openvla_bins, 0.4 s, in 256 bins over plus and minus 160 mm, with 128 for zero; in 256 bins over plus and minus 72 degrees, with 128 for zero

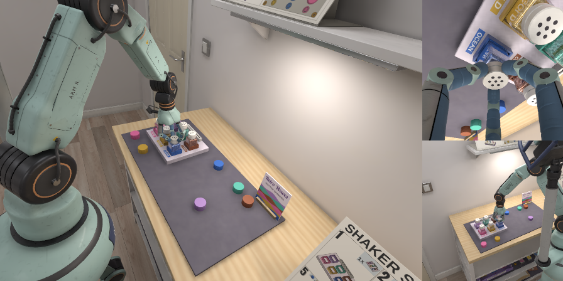R -166 -12 954, 1 78 63, 79 -39 47, 29, tips 0 -15 145, 17 12 147, -26 17 147. Base. Camera 685, 10 -79 -60

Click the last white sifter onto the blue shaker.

128 128 128 128 128 128 117 128 111 129 141 134 128 117 134 128 128 128 128
